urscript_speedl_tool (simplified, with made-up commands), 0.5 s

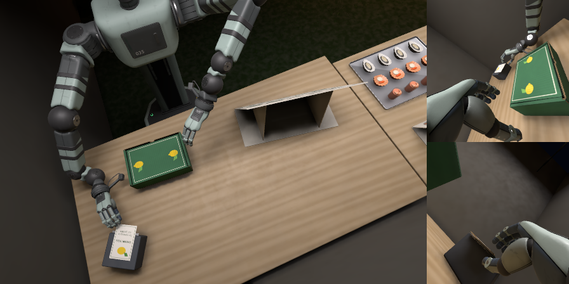R -406 874 37, 47 47 -74, 25 -88 -40, 28, tips 13 19 105, 18 59 105, 3 60 106, -10 60 102. L -127 778 336, -14 97 -22, 50 26 82, 70, tips 13 2 105, 18 -80 106, 4 -81 105, -11 -81 102. Base. Camera 1732, -6 93 36, 100 6 0

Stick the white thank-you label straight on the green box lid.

right: speedl(in_tool([0.000, 0.015, 0.019, 0.00, 0.00, 0.00]), a=5)
right: rq_move(165)
right: set_thumb([0.000, 0.000, 0.000])
right: set_index([0.000, 0.000, 0.000])
right: set_middle([0.000, 0.000, 0.000])
right: set_ring([0.000, 0.000, 0.000])
left: speedl(in_tool([0.000, 0.000, 0.000, 0.00, 0.00, 0.00]), a=5)
left: rq_move(34)
left: set_thumb([0.000, 0.000, 0.000])
left: set_index([0.000, 0.000, 0.000])
left: set_middle([0.000, 0.000, 0.000])
left: set_ring([0.000, 0.000, 0.000])
set_base([0.000, 0.000, 0.000])
